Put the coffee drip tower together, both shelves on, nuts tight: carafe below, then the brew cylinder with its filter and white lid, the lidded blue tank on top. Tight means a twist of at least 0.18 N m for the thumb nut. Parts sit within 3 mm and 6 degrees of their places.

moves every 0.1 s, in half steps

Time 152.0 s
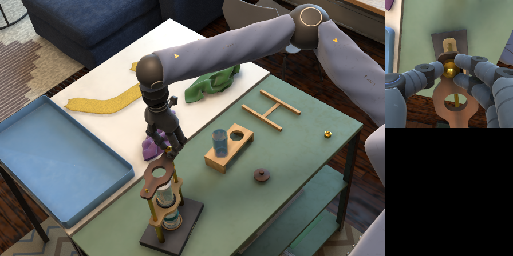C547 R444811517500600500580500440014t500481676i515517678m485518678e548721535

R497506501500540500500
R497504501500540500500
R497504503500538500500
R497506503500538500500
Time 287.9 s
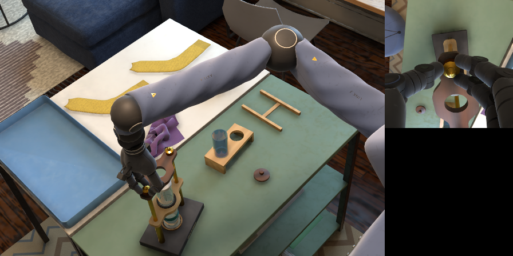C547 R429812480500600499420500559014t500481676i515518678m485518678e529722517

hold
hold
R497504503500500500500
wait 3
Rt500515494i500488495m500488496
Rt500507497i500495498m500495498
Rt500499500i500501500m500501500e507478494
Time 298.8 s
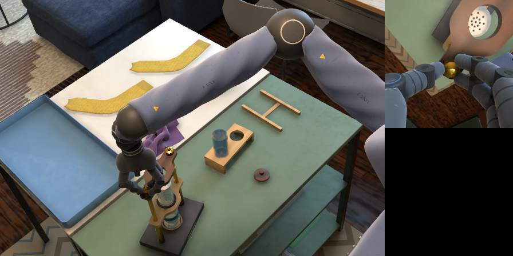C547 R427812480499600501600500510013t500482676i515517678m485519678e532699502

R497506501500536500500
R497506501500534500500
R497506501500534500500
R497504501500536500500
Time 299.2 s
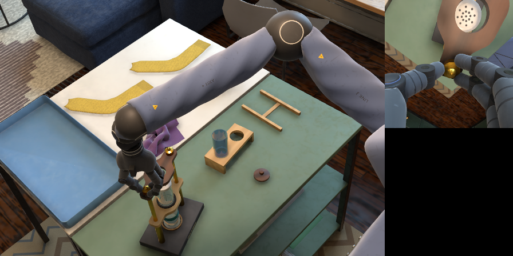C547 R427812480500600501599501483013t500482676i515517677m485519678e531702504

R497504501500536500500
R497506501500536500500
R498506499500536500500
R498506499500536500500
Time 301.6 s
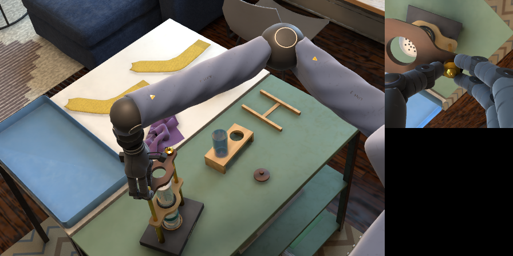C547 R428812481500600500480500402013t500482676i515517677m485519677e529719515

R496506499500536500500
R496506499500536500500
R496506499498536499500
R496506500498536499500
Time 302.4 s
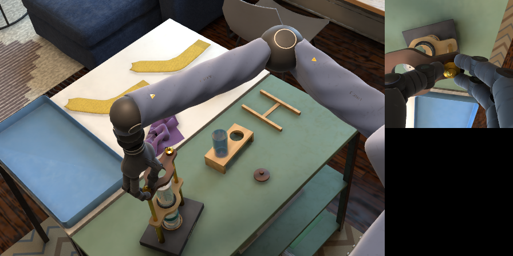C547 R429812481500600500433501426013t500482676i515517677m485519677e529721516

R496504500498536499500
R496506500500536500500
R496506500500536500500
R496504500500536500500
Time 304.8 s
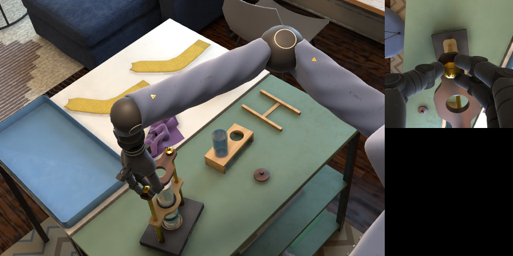C547 R429812479500600500420500560013t500482676i515517677m485519678e529722517

Rt500521490i500485494m500484494e508480497
R497504503t500508497i500494498m500494498
Rt500499500i500501500m500501500e509474495
Rt500498500i500502500m500502500
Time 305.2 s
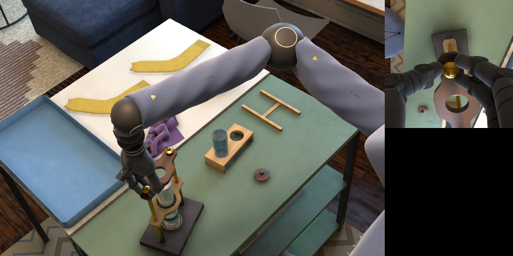C547 R429812479500600500420500560017t500480677i515518678m485520678e529719516

Rt500498500i500503500m500503500
Rt500497500i500504500m500504500
Rt500488500i500513500m500512500
Rt500488500i500514500m500514500
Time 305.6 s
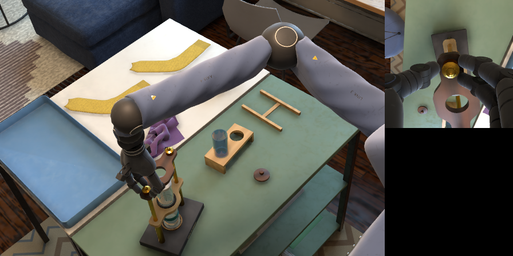C547 R429812479500600500420500560031t500472677i515526678m485526677e530719516

Rt500492500m500514500
Rt500498500i500503500m500510500
Rm500500501
R497502501m500495501e510482497
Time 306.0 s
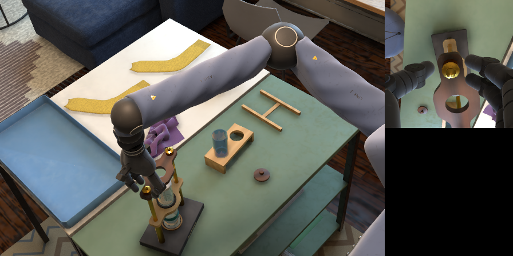C547 R429812479500600500420500560044t500467677i515532678m485536678e530719516

R499500502e509474493
R499496502m500496500e511466489
R497494503e510464487
R497492501498498499500e512464487
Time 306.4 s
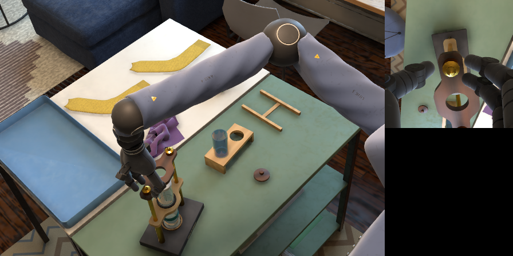C547 R429811479500600500420500560041t500467677i515532678m485531678e530714513

R497490503498494499500e513464488
R499486504500486500500e516454483
R499486504500478500500e519444475
R499484504500472500500e518448477
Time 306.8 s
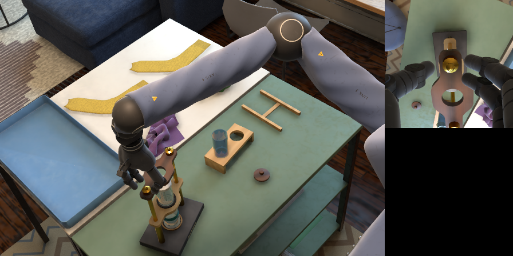C547 R429807480500600500413501549041t500467677i515532678m485531678e532706509

R499486504500464500500e516460483
R499494504500446500500e515464484
R499500504500426500500
R499504504498418499500e513460477
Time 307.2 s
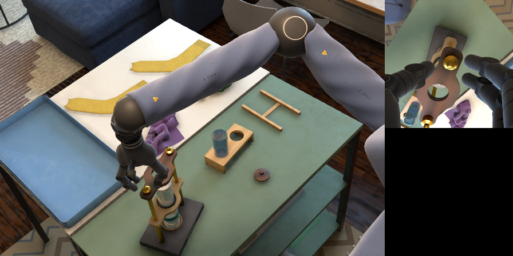C547 R429806480501600500400501506041t500467677i515532678m485531678e533700505

R497504503500418500500
R497504501500418500500e511470483
R497502503500416500500
R496504505498416499500
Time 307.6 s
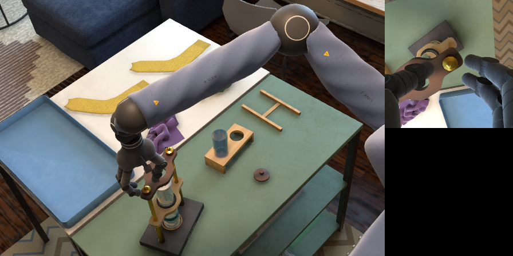C547 R429806480501600500416501446041t500467677i515532678m485531678e534695500

R497504503500416500500e514458469
R495502502500414500500
R497502503500414500500
R497504503500416500500e514460465
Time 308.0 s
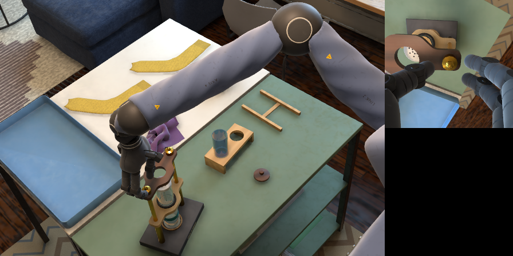C547 R428806480501600501465501406041t500467677i515532678m485531678e534689493

R496504505499416502500
R497502503498416499500
R497502503500418500500e513474479
R496504500500418500500e512488498
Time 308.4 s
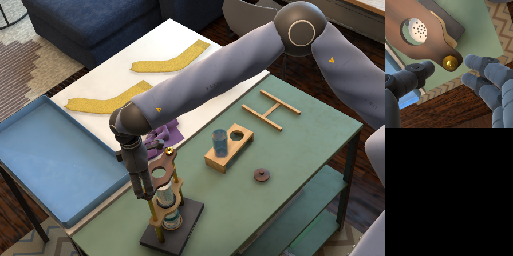C547 R428806480500600501527501404041t500467677i515532678m485531678e535684487

R497504501500418500500e513488501
R497506501500432500500
R496510500500450500500e509488495
R496514500500462500500e506498507
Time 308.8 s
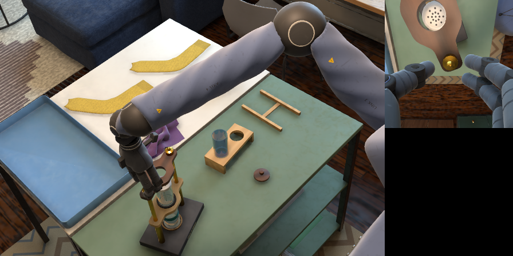C547 R427807480500600501567501426041t500467677i515532678m485531678e535684487

R497516503498466499500e506498507
R497518503498472499500
R497518501500482500500
R497516501500490500500
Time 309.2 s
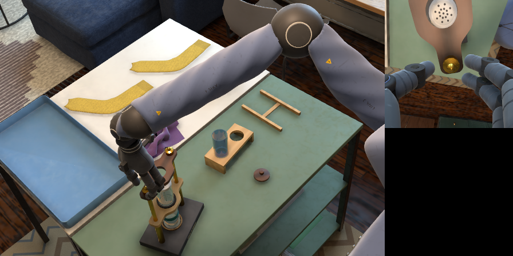C547 R427810480500600501580500440041t500467677i515532678m485531678e534686488

R499514502
R499510504
hold
hold
hold
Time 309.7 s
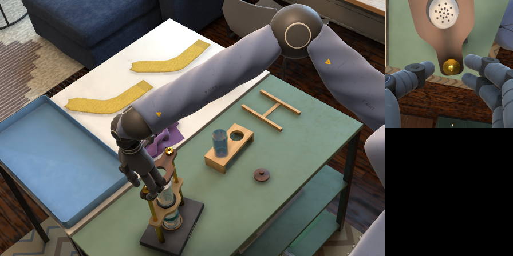C547 R427811480500600501580500440041t500467677i515532678m485531678e533686488

R499506502t500505500i500496501m500494500
R499508502e509498510
R499510504t500505500i500495500m500494500e509502516
R499510504t500505500i500494500m500494500e509500514
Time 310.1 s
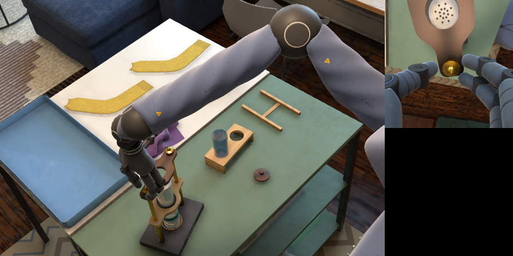C547 R427812480500600500580500440031t500473677i515527678m485525678e533688491

Rt500505500i500494500m500494500e508496507
Rt500505500i500494500m500494500
Rt500505500i500494500m500499500
Rt500505500i500494500
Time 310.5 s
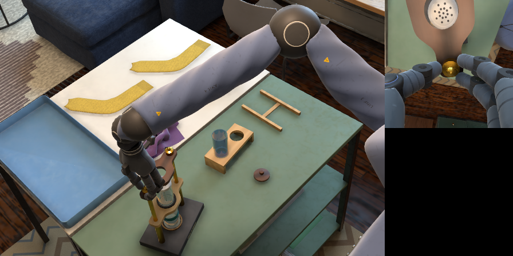C547 R427812480500600501580500440020t500479677i515520679m485522679e533689492

Rt500505500i500494500
R499504504t500505498i500496498m500494498
Rt500514494i500488495m500487496
Rt500524488i500481491m500480492
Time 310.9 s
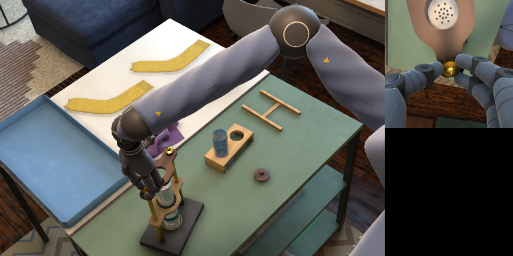C547 R427812480500600500580500440015t500481676i515518678m485519678e533689492

Rt500526487i500479491m500479492
Rt500521490i500482493m500483494
Rt500518492i500485494m500486495
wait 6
R499502502500506500500
R499502502500516500500
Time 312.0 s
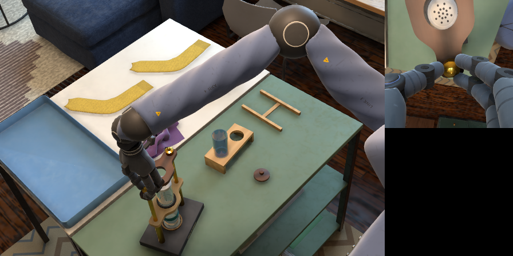C547 R427812480500600501578500438014t500482676i515518678m485518678e533690492

R500502504500524500500
R500502504500528500500i500485495
R499504502500528500500
R499504502500526500500t500521491i500483494m500484494
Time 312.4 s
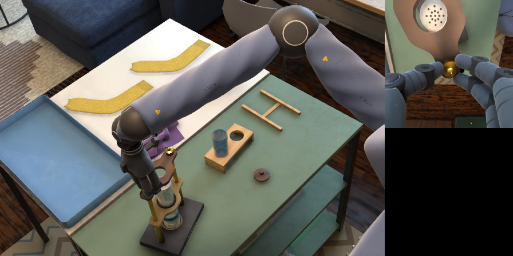C547 R427812480500600500564500424014t500482676i515518678m485518678e533692495

R501504503500526500500t500523489i500481492m500482493
R501504503500528500500t500526487i500479491m500480492
R501506503500528500500
R501506503500528500500
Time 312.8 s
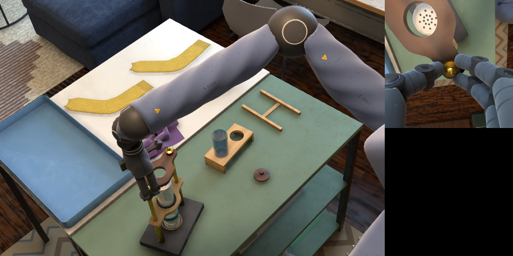C547 R427812480500600500548500412013t500482676i515517678m485517677e533694497

R501506503500524500500
R499506502500516500500
R499504502500512500500
R499504502500498500500
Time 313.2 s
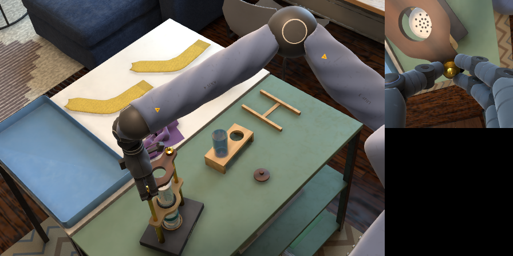C547 R427812481500600500540501408013t500482676i515517677m485517677e533695499

hold
hold
hold
hold
R499502502500506500500
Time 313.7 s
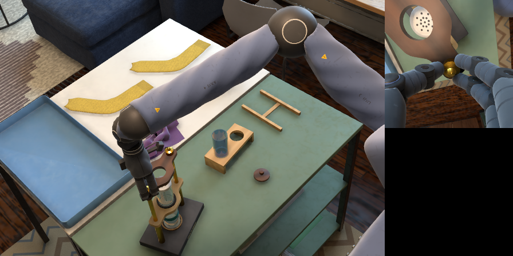C547 R427812480500600501542501409013t500482676i515517678m485517677e533695499

R499502502500510500500
R499502502500512500500
R499502502500512500500
R499502502500510500500
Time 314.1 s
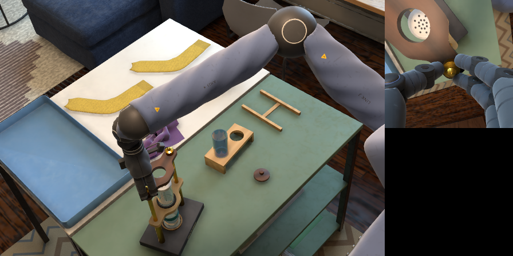C547 R427812481500600501535501406013t500482676i515517678m485517677e533696500

hold
R497502501500506500500
R497502501500506500500
R497502501500506500500
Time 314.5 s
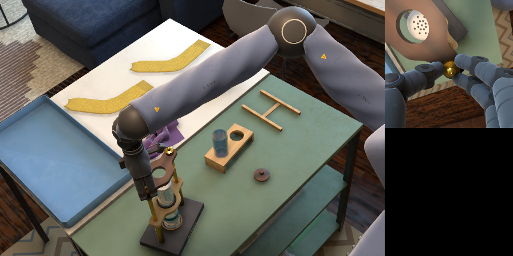C547 R427812481500600501533501405013t500482676i515517678m485517677e533696500

hold
R497504501500506500500
hold
R499504502500506500500
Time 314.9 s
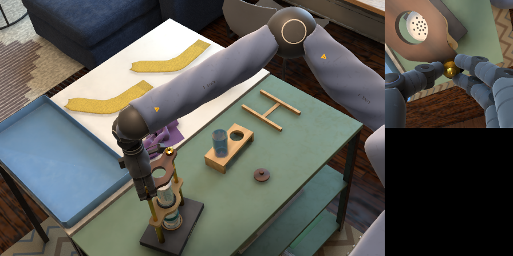C547 R427812481500600501530501405013t500482676i515517678m485517677e533696500

hold
R497504501500506500500
hold
R497504501500506500500
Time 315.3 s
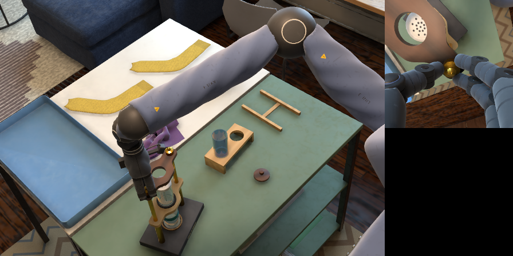C547 R428812481500600501528501404013t500482676i515517677m485517677e532697500

R497504501500500500500
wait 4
Rt500520491i500484494m500486494
Rt500507497i500495498m500495498
R499502504t500499500i500501500m500501500
Rt500498500i500502500m500502500
Rt500497500i500503500m500503500
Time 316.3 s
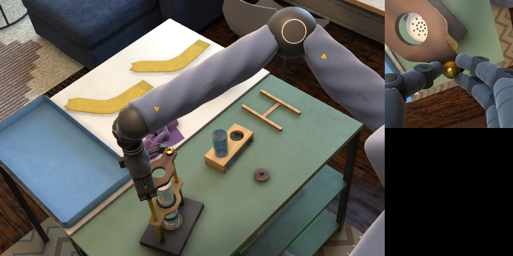C547 R428812481500600501529501404017t500480676i515519678m485519678e533696500

R497504501t500496500i500504500m500503500
Rt500487500i500513500m500513500
Rt500480500i500523499m500524499
Rt500476501i500528500m500528500
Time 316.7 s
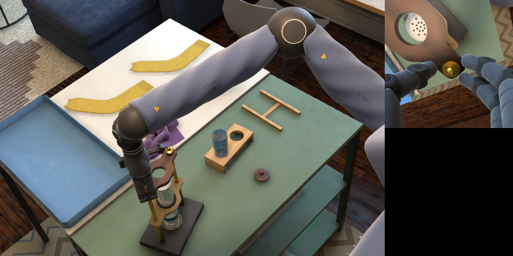C547 R427812481500600501528501404041t500467676i515531678m485531678e533697500

Rt500483500i500518500m500518500
Ri500508500
hold
hold
R499502504t500499500
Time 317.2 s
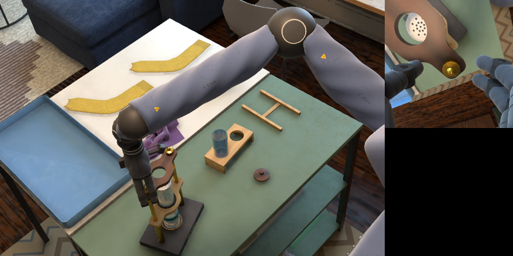C547 R427812481500600501528501404075t500451676i515548678m485548678e533697500

R497500501
R497498501
R499494502
R499490502
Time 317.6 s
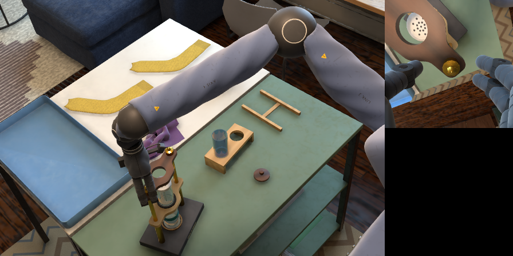C547 R427811481500600501528501404076t500450676i515548678m485548678e533696500

R499482502
R499462502
R499442504
R504430510498500499500
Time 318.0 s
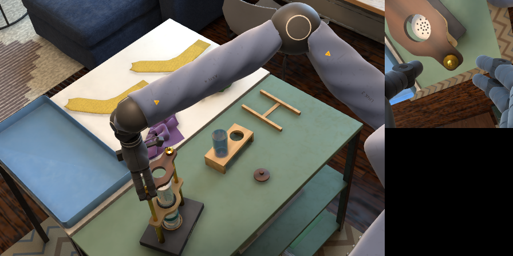C547 R428802481500600501528501404076t500450676i515548678m485548678e535692498

R511432522
R523452544e544456503
R535478564
R542494573
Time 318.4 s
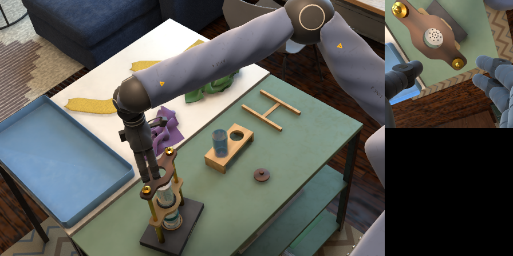C547 R433791489500600500528500404076t500450676i515548678m485548678e542685500

R541502575
R541506575
R542506573
R542506573e554480532
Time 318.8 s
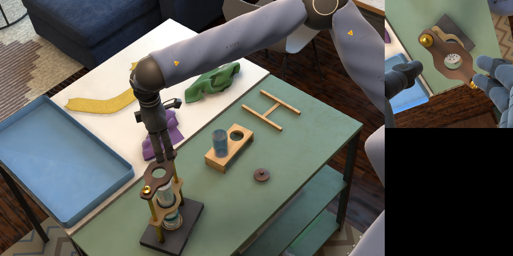C547 R443791505500600500528500404076t500450676i515548678m485548678e552684509

R541508575e553480530
R543510575e553484530
R542512573e553488530
R544510574e555486530
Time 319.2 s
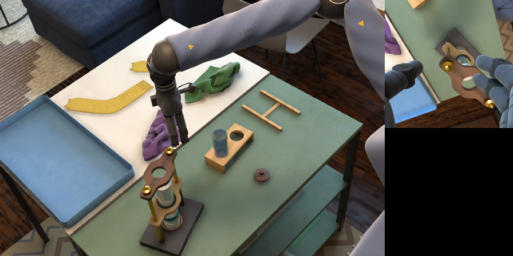C547 R453793520500600500528500404076t500450676i515548678m485548678e561683517

R545510572e555486529
R545514572
R541522570
R534536565
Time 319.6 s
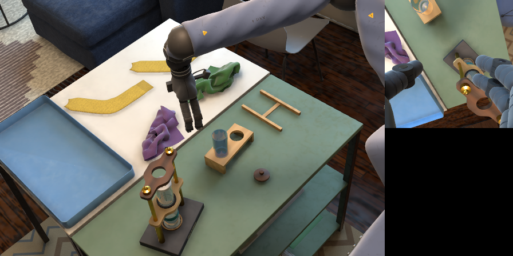C547 R463795536500600500528500404076t500450676i515548678m485548678e570684524

R530548559
R529556557
R532562556e535512531
R530564553
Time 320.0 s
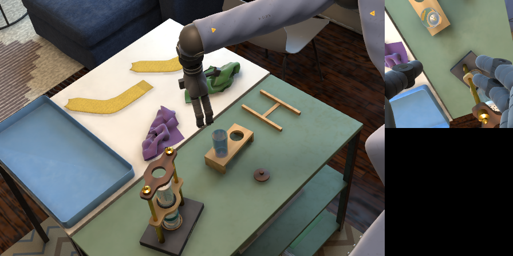C547 R471806548500600499528499404076t500450676i515548678m485548678e574689532

R529564551e537530543
R528566548e539544552
R528566548e538538545
R525568546e533536541
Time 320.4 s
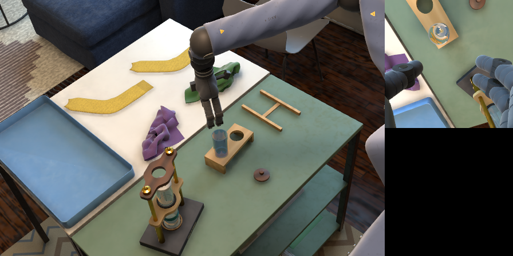C547 R478820559500600500528500404076t500450676i515548678m485548678e579699541

R520570542e533550546
R516574536e529550542
R511578526
R506572513
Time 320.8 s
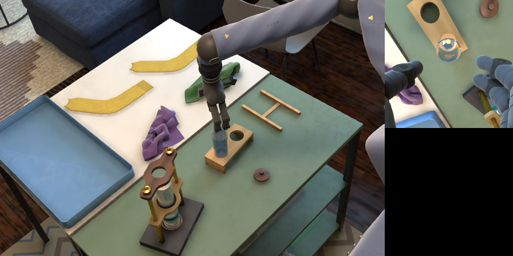C547 R482835567500600500528500404076t500450676i515548678m485548678e581711550

R500562504
R497546501
R500536500
R499520502
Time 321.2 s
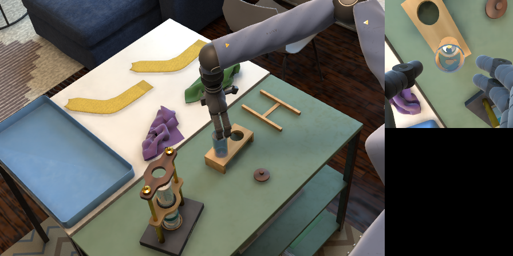C547 R483845567500600500528500404076t500450676i515548678m485548678e581717552

hold
hold
hold
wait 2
R496506500
